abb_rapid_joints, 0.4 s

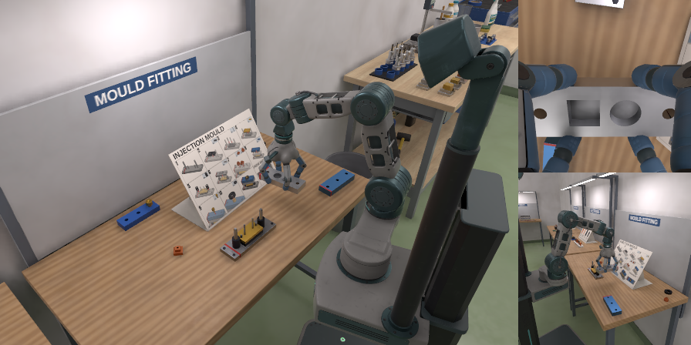R joints 96 -86 12 105 0 63 46, 398 -229 988, 0 0 -100, 56 -83 0, 80, tips 0 -49 156, 49 0 157, 0 50 157, -50 0 157. Torso joints 589. Base. Camera 42 817 1819, 32 -74 -59, -92 -39 -1
MoveAbsJ [96.0,-86.1,12.3,105.2,0.4,62.6,46.0], vmax, fine, tool0;
g_MoveTo 80.4;
Set_thumb [0.0,-49.2,156.4];
Set_index [48.7,0.0,156.8];
Set_middle [0.0,50.2,157.0];
Set_ring [-49.6,0.0,156.8];
Set_torso [589.1];
Set_base [0.0,0.0,0.0];

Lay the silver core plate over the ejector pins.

MoveAbsJ [90.1,-88.7,10.1,107.3,-0.1,62.9,28.5], vmax, fine, tool0;
g_MoveTo 65.4;
Set_thumb [0.0,-20.7,147.6];
Set_index [4.7,1.0,138.8];
Set_middle [-2.0,5.2,138.0];
Set_ring [-4.7,1.0,137.9];
